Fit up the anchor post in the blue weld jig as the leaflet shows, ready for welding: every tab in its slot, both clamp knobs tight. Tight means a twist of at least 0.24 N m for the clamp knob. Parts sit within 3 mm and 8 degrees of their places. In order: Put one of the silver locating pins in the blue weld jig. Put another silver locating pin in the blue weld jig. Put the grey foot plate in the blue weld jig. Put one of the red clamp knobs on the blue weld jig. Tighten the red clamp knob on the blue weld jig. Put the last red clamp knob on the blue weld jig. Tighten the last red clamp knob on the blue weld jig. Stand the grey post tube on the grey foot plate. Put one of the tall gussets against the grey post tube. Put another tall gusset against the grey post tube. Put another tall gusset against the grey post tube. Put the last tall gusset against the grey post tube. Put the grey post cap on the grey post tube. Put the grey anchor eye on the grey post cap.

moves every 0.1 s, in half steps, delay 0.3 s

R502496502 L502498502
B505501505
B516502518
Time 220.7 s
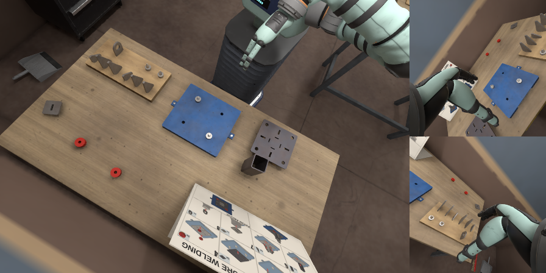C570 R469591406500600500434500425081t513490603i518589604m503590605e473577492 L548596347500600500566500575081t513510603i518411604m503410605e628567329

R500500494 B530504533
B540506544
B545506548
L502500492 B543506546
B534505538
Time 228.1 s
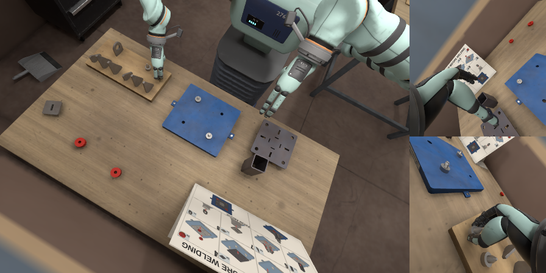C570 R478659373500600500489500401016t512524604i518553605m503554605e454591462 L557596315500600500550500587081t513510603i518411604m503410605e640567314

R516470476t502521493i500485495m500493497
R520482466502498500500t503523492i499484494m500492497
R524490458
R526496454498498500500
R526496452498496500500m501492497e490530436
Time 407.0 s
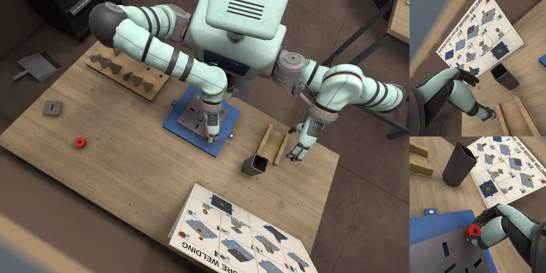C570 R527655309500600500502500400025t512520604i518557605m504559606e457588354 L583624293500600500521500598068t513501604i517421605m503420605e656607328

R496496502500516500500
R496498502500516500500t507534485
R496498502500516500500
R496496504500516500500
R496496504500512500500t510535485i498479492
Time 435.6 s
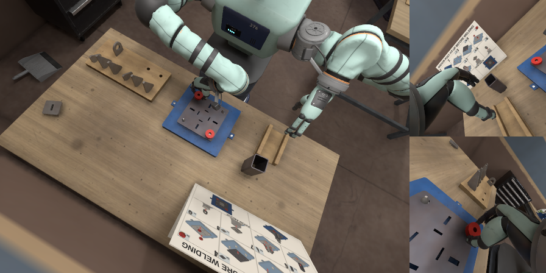C570 R516653347500600500420500560017t513520604i513561605m506537554e479592375 L578609306500600500538500593068t513501604i517421605m503420605e657590330

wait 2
Rt500505499i500495499m500500501
Rt500496500i500504500m500500502
Rt498495500i502505500m500500503
Rt492497500i508503500
Rt486502500i514498500m500500502
Rt484507500i516493500
Rt489509500i511492500m500500501
Rt497510500i503491500m500500501
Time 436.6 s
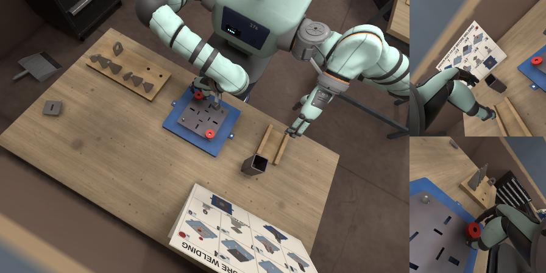C570 R516653347500600500420500560022t506517604i520565606m506537557e479592375 L578609306500600500538500593068t513501604i517421605m503420605e657590330

Rt505512500i496489499m500500501
Rt509512499i493488497m500500501
Rt510507500i494492498
Ri494493498m500500501
Rt510505499i493494498
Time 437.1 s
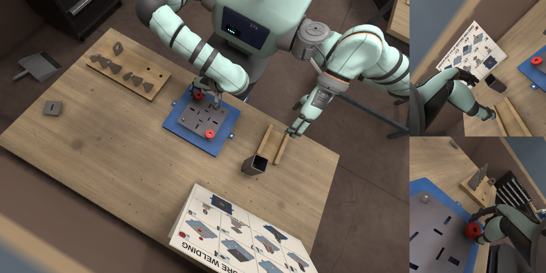C570 R516653347500600500420500560006t497528604i529554606m505537558e479592375 L578609306500600500538500593068t513501604i517421605m503420605e657590330

Rt511506498i492494497
Rt512506497i492493497
Rt513507497i492492497
Rt512509498i492491498
Rt511510497i493490498
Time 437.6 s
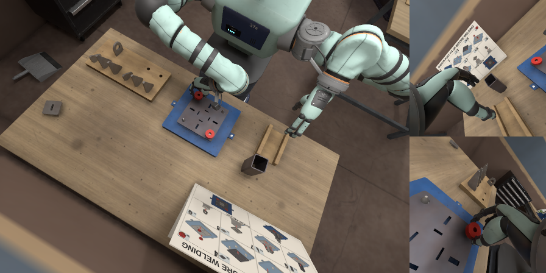C570 R516653347500600500420500560012t503523604i522558605m505537559e479592375 L578609306500600500538500593068t513501604i517421605m503420605e657590330

Rt509511497
Rt504499500i497501500
Rt502496500i498504500
Rt501495500i499505500
Rt495497500i504503500
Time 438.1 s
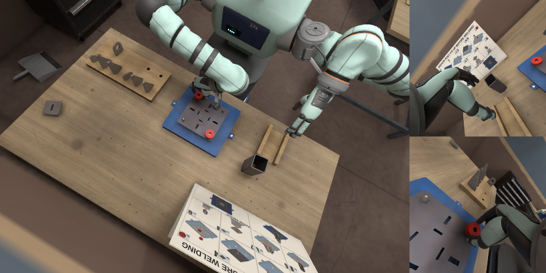C570 R516653347500600500420500560018t514520604i512562606m506537559e479592375 L578609306500600500538500593068t513501604i517421605m503420605e657590330

Rt487500500i512499500
Rt482506500i517494500
Rt484508499i515492499
Rt493510499i508491499
Rt502511500i499490499
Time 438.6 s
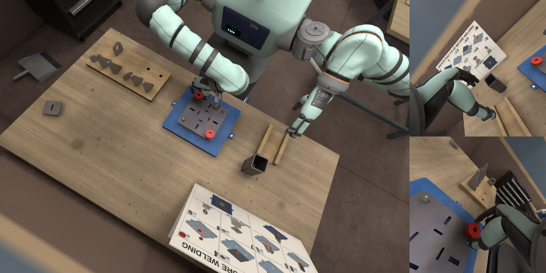C570 R516653347500600500420500560021t503517605i522564606m506537559e479592375 L578609306500600500538500593068t513501604i517421605m503420605e657590330

Rt508512499i494489498
Rt510508500i493491498
Ri494493498
Rt510505500i494493498
Rt511506499i493493498
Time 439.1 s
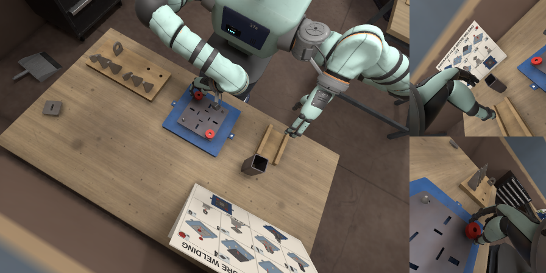C570 R516653347500600500420500560006t497528604i528554605m506537559e479592375 L578609306500600500538500593068t513501604i517421605m503420605e657590330

Rt512506498i492493498
Rt512507497i491493497
Rt512508497i491492497
Rt512510497i493491497
Ri495490498
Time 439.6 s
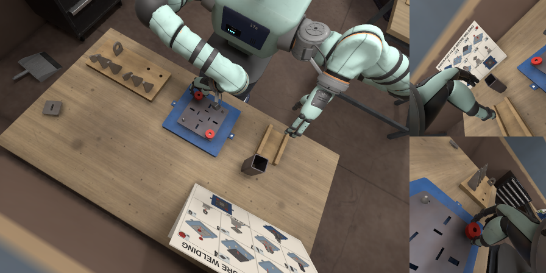C570 R516653347500600500420500560014t506522604i520560606m506537559e479592375 L578609306500600500538500593068t513501604i517421605m503420605e657590330

Rt505500500i497501500
Rt503497499i498503500
Rt502495500i499505500
Rt498496500i501503500
Rt490499500i509501500
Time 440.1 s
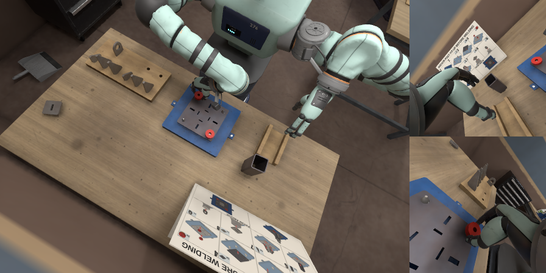C570 R516653347500600500420500560018t514519604i512563605m506537559e479592375 L578609306500600500538500593068t513501604i517421605m503420605e657590330

Rt483504500i515496500
Rt482508500i517492500
Rt489509500i511492500
Rt499510499i502491499
Rt507512499i495489498
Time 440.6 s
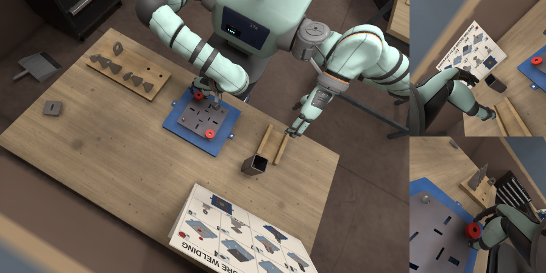C570 R516653347500600500420500560018t499519605i526562606m506537559e479592375 L578609306500600500538500593068t513501604i517421605m503420605e657590330

Rt509512499i493488498
Rt509507500i494492498
Rt510506500i494493498
Rt511505499i493493497
Rt511506498i492493497
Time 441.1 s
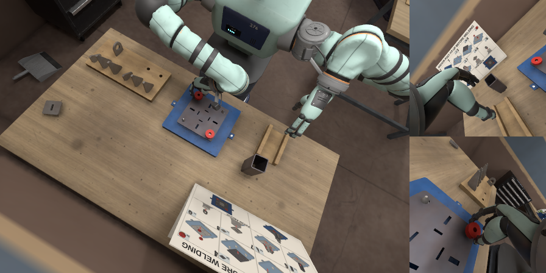C570 R516653347500600500420500560006t497527604i528555606m506537559e479592375 L578609306500600500538500593068t513501604i517421605m503420605e657590330

Rt512506498i492493498
Rt512508498i491492498
Rt512509498i492491498
Rt511510497i494490498
Rt509511497
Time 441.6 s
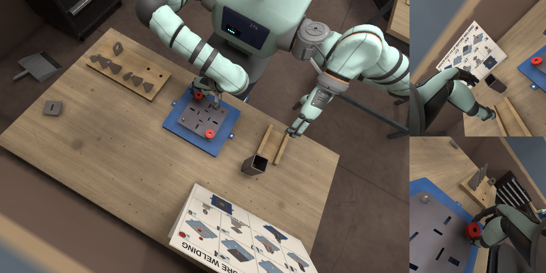C570 R516653347500600500420500560015t507521605i518560606m506537559e479592375 L578609306500600500538500593068t513501604i517421605m503420605e657590330

Rt504498500i498502500
Rt502495500i498505500
R498498502t500495500i499504500
Rt494497499i506502499
Rt486502500i513498500
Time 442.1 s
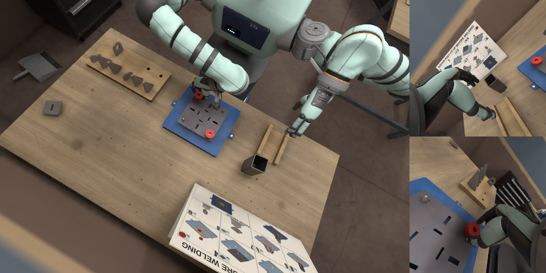C570 R516653347500600500420500560019t514519605i512563606m506537559e479592375 L578609306500600500538500593068t513501604i517421605m503420605e657590330

Rt482507500i518494500
Rt485509500i513492500
Rt494510499i505491499
Rt504511499i497489498
Rt509512499i494488498
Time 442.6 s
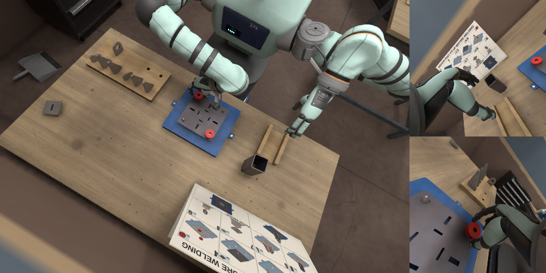C570 R516653347500600500420500560016t497521605i529560606m506537559e479592375 L578609306500600500538500593068t513501604i517421605m503420605e657590330

Rt510507500i494492498
hold
Rt510506500i493493498
Rt511506499i493493498
Rt512506498i492493498
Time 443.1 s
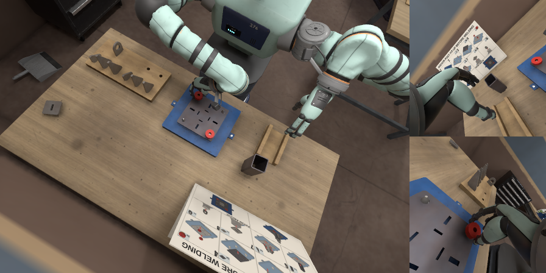C570 R516653347500600500420500560007t498526604i528555605m506537559e479592375 L578609306500600500538500593068t513501604i517421605m503420605e657590330

Rt513507497i491493497
Rt513509497i492492497
Rt512510497i493491497
Ri495490498
Rt505500500i496501500
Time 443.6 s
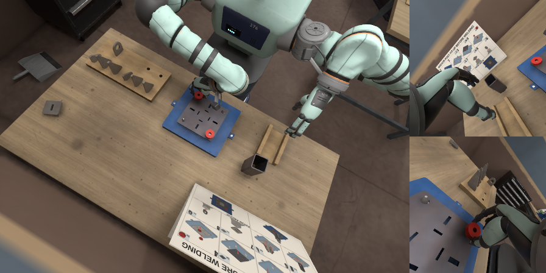C570 R516653347500600500420500560015t507521604i518560606m506537559e479592375 L578609306500600500538500593068t513501604i517421605m503420605e657590330

Rt503497499i498504500
Rt502495500i499505500
Rt497497500i503503500
Rt489500500i511500500
Rt482505500i516495500
